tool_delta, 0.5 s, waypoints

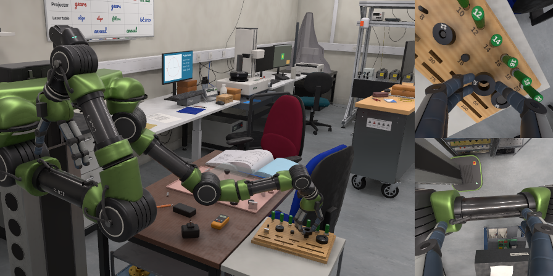R -343 325 882, 0 100 0, 88 0 -48, 126, tips 0 -75 146, 12 74 147, -12 74 147. L 415 782 1366, -4 100 0, 95 4 32, 34, tips 0 27 145, 12 -24 146, -12 -24 146. Base. Camera 1586, 1 29 96, 100 -3 0

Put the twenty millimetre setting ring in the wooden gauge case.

R500500500500500500500 L500500514500500500485t500485496i500512496m500513496 B500500500
